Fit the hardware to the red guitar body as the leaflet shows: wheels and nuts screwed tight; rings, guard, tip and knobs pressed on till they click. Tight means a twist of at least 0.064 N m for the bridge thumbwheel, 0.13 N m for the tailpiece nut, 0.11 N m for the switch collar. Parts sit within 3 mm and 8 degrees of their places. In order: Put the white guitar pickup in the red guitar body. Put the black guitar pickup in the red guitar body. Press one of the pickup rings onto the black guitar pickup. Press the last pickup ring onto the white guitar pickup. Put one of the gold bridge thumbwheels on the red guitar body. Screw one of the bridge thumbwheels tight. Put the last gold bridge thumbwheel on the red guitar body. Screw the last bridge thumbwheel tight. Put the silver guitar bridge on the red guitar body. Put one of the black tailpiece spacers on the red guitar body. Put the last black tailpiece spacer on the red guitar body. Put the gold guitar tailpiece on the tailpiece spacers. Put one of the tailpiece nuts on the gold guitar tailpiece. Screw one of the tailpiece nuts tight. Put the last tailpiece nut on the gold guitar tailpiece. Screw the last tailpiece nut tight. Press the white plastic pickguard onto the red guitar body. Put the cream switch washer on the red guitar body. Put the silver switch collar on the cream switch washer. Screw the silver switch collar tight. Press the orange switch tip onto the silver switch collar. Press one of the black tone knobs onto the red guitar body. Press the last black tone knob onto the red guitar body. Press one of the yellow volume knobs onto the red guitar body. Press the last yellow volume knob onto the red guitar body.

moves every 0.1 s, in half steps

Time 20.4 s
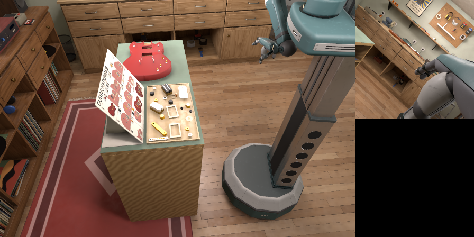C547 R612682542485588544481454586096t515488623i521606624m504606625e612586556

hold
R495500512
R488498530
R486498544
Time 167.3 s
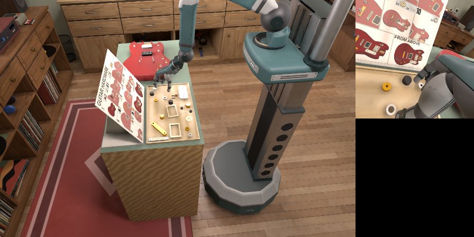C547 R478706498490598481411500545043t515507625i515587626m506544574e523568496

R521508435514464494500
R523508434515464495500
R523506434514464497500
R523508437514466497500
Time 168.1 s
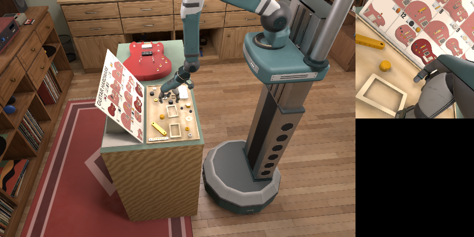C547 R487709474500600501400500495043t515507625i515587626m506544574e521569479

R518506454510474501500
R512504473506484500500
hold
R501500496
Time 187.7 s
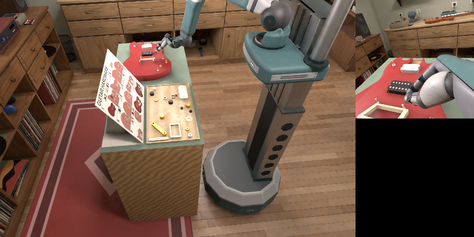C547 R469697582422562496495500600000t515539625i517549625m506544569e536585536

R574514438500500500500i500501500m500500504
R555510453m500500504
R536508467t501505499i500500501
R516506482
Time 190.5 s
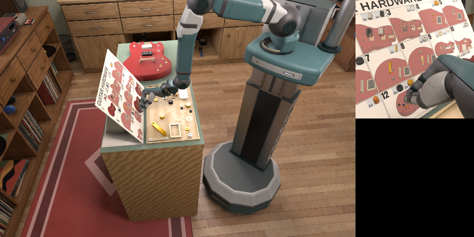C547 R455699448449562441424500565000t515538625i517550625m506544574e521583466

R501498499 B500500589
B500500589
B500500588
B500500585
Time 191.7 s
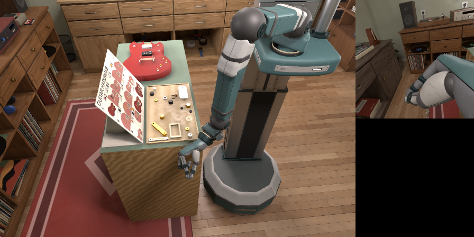C547 R509699359495562422400500506000t515538625i517550625m506544574e551582413

B500500544
R499500501 B500500538
B500500531
B500500524
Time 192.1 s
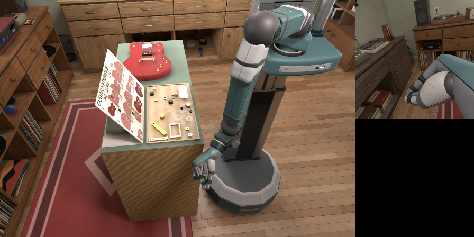C547 R522699349503562422400500495000t515538625i517550625m506544574e559582406

B500500517
R497500500 B500500510
B499500503
B493500500
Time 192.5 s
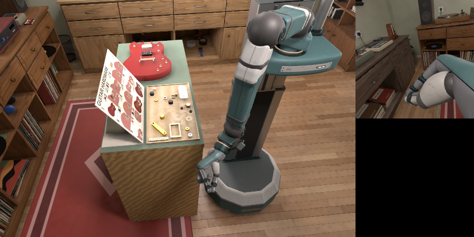C547 R525699347505563422400500493000t515538625i517550625m506544574e562583405

B483500499
B471500500
B461500500
B453500500
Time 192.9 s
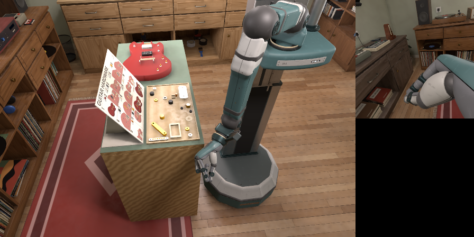C547 R524699357505563422400500493000t515538625i517550625m506544574e561583415

B446500499
B439500499
B433500500
B430500500
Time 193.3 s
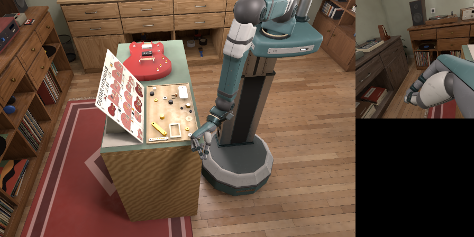C547 R521699385505563422400500493000t515538625i517550625m506544574e558583439

B428500500
B427500500
B429500500
B433500500
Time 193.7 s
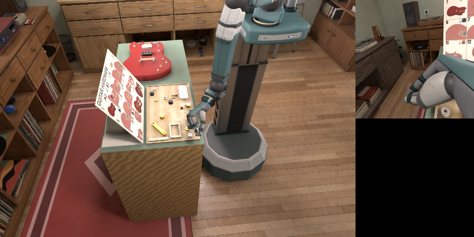C547 R518699415505562422400500493000t515538625i517550625m506544574e555583469

B438500500
B443500500
B451500499
B459500499
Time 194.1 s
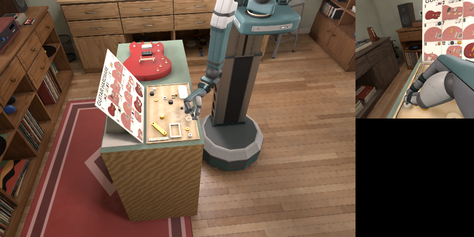C547 R516699437505562422400500493000t515538625i517550625m506544574e553583493

B469500500
B480500500
B491500500
B498500494
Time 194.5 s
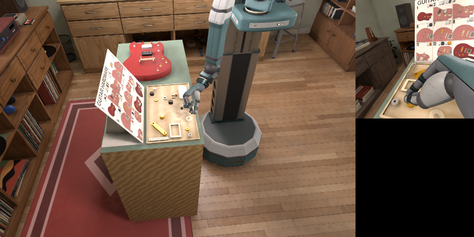C547 R515699445505562422400500493000t515538625i517550625m506544574e552583502

B500500483
B500500467
R497500503 B500500453
R497500503 B500500440
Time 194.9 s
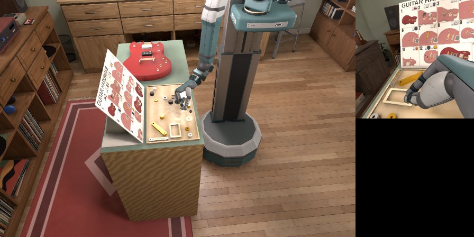C547 R502699454497563422400500504000t515538625i517550625m506544574e546583507

R499500501500500500500 B500500432
B500500426
B500500424
B500500424
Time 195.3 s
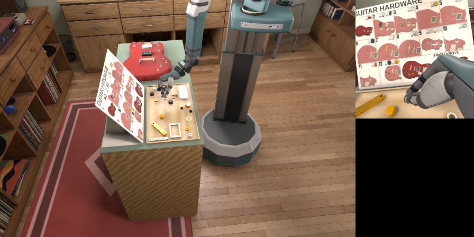C547 R477699479480563424403499525000t515538625i517550625m506544574e532582520

B500500428
B500500436
B500500446
R500500500 B500500459
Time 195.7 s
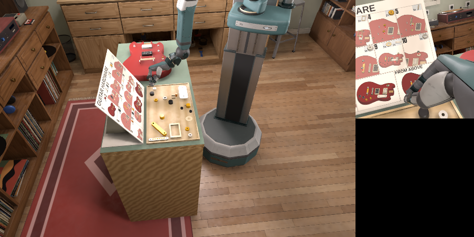C547 R462699502468563429409500541000t515538625i517550625m506544574e522582535

B500500473
R501500499
R503500497
hold
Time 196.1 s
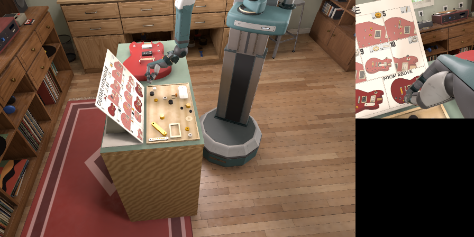C547 R460699507465562430410500544000t515538625i517550625m506544574e520583538

R500500500
hold
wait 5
Ri499500500
Rt501505499i500499500
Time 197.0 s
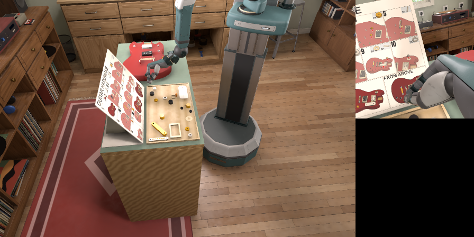C547 R460699507465562430410500544000t515539625i517550625m506544574e520583538

Rt501507498i501497499
Rt501511497i501491497m500500497
hold
R500500506504500498500t501507498i501494498
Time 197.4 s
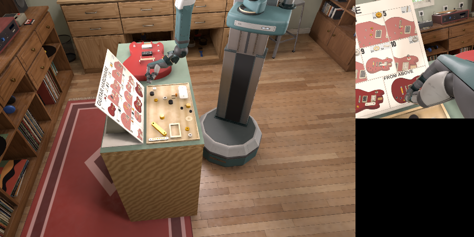C547 R460699507466563430410500544000t514541625i517551625m506544571e520583538

R497498521514498494500t501487502i499514503m500499500
R493494540525496488500t500462502i497538503m500500502
R491492551529494486500t500456500i497551499m500500503
R492494556532492486500t501460496i500539496
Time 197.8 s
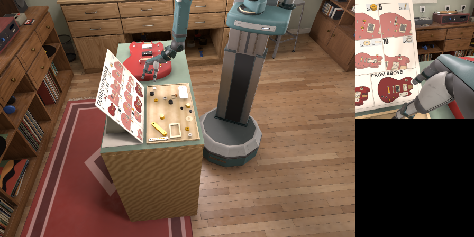C547 R459699515473576441409499541048t514504627i514591628m506544574e521577542

R491496560532490486500i501522495
R490494561532488486500
R488494566532486489500t500496499
R489494568532484489500
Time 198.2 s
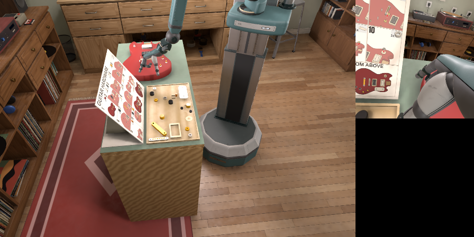C547 R457699527484588456406499534069t516488623i515600625m506544574e522571549

R487496570531484490500
R489496574531482490500
R487496576529482492500
R489496577528480493500
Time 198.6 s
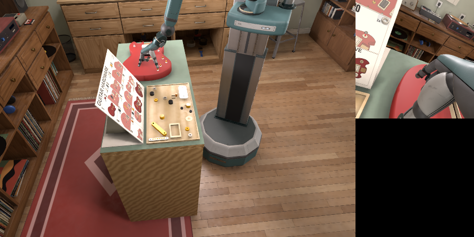C547 R455698544495597477402500520069t515488623i515600625m506544574e522567557

R490498578530480495500
R489496580528478496500
R490496581527478498500
R490498581528478499500
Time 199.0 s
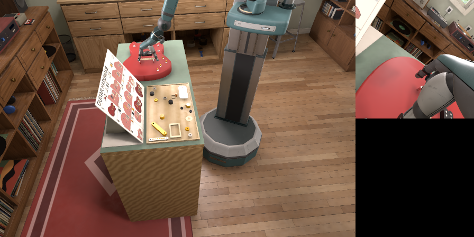C547 R453698561500600496400500504069t515488623i515600625m506544574e522566564

R490498578527478500500
R493498570524480500500
R495498555518484501500
R497498538513490501500
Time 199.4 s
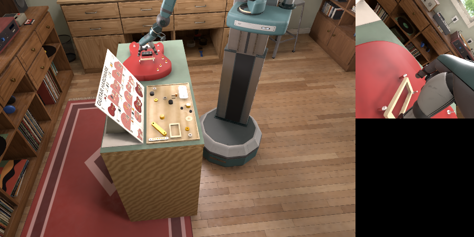C547 R452697574499599512400500491069t515488623i515600625m506544574e522567571

hold
R499500507
hold
hold
hold
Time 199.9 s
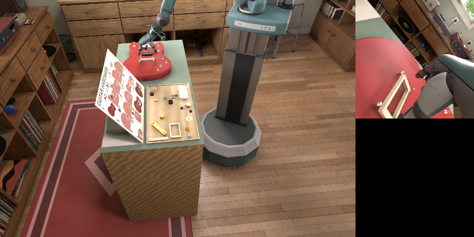C547 R452697576498599513400500490069t515488623i515600625m506544574e522567572

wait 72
R500508500i500505498
R500518500
R499522499
R499520499
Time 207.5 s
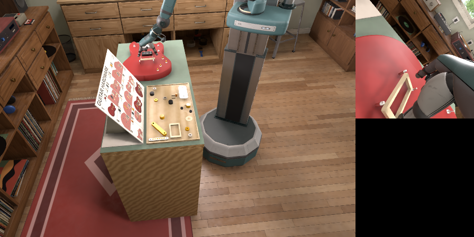C547 R451700575499599513400500490069t515488623i515601625m506544574e521569572

hold
hold
hold
R500500500
R499506499
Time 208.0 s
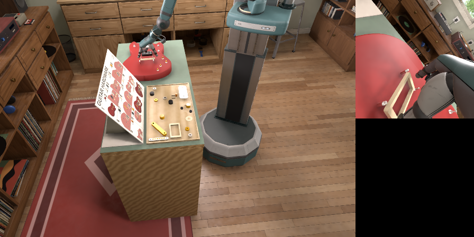C547 R451701575499599513400500490069t515488623i515601625m506544574e520570572

R497514500
R497520500
R497522500
R501518499
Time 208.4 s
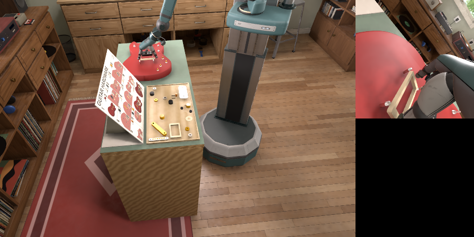C547 R451705575499599513400500490069t515488623i515601625m506544574e519573572

hold
R500502500
hold
hold
hold
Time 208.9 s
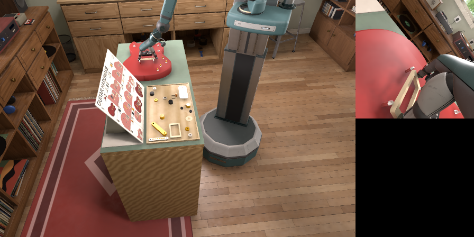C547 R451706575498599513400500490069t515488623i515601625m506544574e518574572

Rt500509501i500497500
hold
Rt500508501i500498500
Rt500504502i500501500
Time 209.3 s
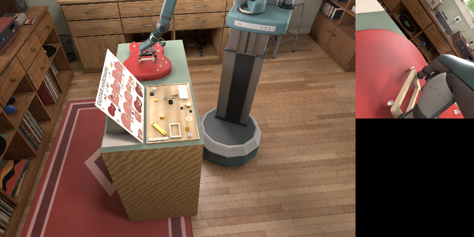C547 R451706575498599513400500490063t515493624i515597626m506544574e518574572

Rt500506502i500499500m500500497
Rt500507502
Rt500506501m500500497
Ri500497501m500500497
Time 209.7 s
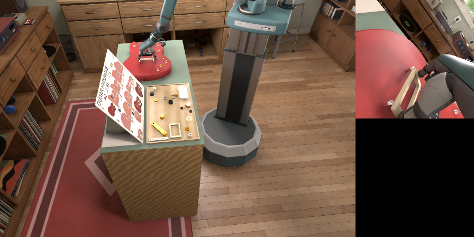C547 R451706575499599513400500490061t515495625i515599626m506544571e518574572

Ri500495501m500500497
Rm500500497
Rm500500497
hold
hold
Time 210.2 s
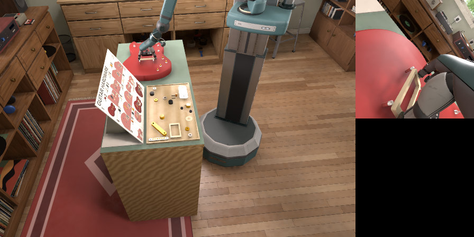C547 R451706575498599513400500490061t515495625i515597626m506544567e518574572

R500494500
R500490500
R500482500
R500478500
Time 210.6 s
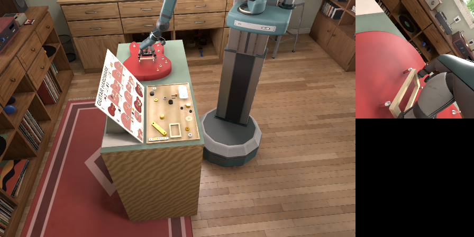C547 R451704575498599513400500490061t515495625i515597626m506544566e519573572

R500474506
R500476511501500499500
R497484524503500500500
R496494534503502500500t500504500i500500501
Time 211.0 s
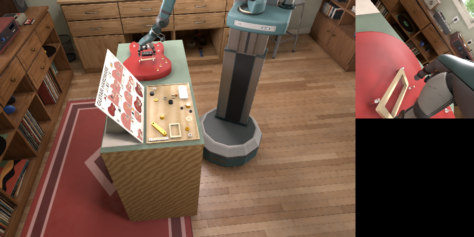C547 R451700579499599515400500491055t515498625i515594627m506544566e521569573

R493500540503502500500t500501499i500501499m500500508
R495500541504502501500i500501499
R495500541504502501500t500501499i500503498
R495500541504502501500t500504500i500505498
